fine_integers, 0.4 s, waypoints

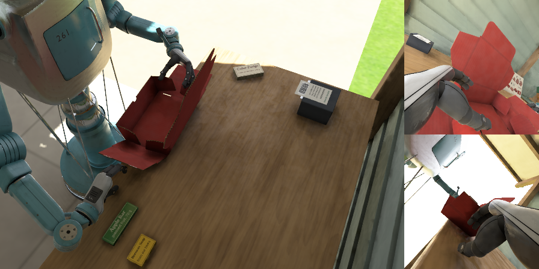R 427 -279 821, 1 69 -72, 1 72 69, 45, tips 15 17 124, 21 77 125, 4 76 125. L 406 118 873, 6 -98 -21, -100 -4 -9, 80, tips 16 2 125, 21 -93 126, 5 -94 125. Base. Camera 857 -576 1689, -26 52 -81, 90 43 0
42712,-27922,82099,243,29088,11755,4458,1497,1697,12447,2105,7667,12542,400,7642,12526,40632,11754,87266,13563,-14077,12035,8048,1594,191,12464,2102,-9344,12558,492,-9370,12544,0,0,0

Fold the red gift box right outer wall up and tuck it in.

42750,-27931,82079,245,29088,11756,4455,1508,1698,12452,2101,7669,12503,397,7603,12481,40793,11632,86840,13476,-14268,12223,2313,1778,-4214,11986,2001,-6546,12381,387,-7787,12342,2,-5,-1
